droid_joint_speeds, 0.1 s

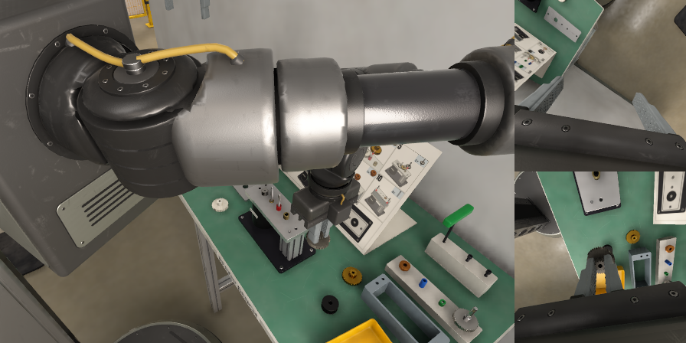R joints 98 57 -124 144 -69 -19 -75, 306 -346 1024, 0 0 -100, 92 -40 0, 14. L joints 118 18 -110 81 -84 28 150, 582 189 1255, 0 0 -100, 0 100 0, 110. Torso joints 891. Base. Camera -93 -473 1554, 61 41 -68, 55 -83 0

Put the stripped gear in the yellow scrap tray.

[-0.16, 0.92, -0.13, -0.17, 0.02, -0.25, -1.06, 1.00, -0.12, 0.03, 0.00, 0.08, 0.09, -0.12, 0.08, 0.00, 0.069, 0.000, 0.000, 0.00]
